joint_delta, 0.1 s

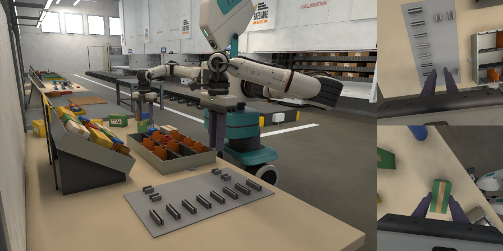R joints 115 75 -117 120 -86 85 -6, 374 -348 905, 0 0 -100, -75 66 0, 53. L joints 100 83 -82 123 101 -104 -132, 337 372 987, 0 0 -100, 12 -99 0, 24. Torso joints 331. Base. Camera 747 1058 1259, -40 -88 -25, -91 41 1

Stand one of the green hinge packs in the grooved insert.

R508500509500510514500490 L500501500500500500499500 B500500500
